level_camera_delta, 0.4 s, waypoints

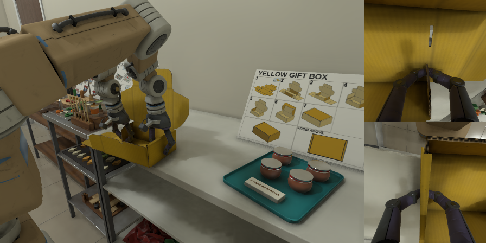R -80 350 693, 6 99 9, -85 0 53, 2, tips 0 -13 145, 0 6 144. L -238 363 823, 11 96 27, -89 -3 46, 0, tips 0 11 144, 0 -2 143. Base. Camera 1178, -1 33 94, 100 3 0

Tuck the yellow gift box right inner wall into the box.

R497500497500503500498t500528483i500465475 L502514498498500499500t500473485i500535474 B500500500
